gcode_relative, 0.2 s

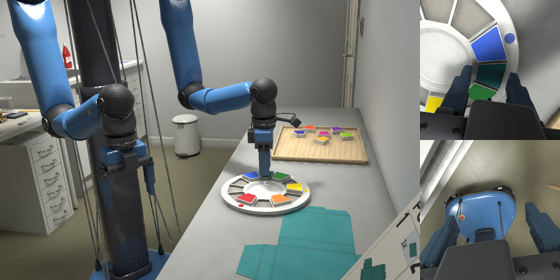R 439 -142 87, 0 0 -100, 0 -100 0, 94. L 451 263 46, 0 0 -100, -71 70 0, 49. Camera 1193 -393 474, -80 51 -32, 55 83 -6

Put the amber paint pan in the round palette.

T2 G91 G1 X0.2 Y2.0 Z14.9 A-0.2 B0.2 C0.6 S49.4
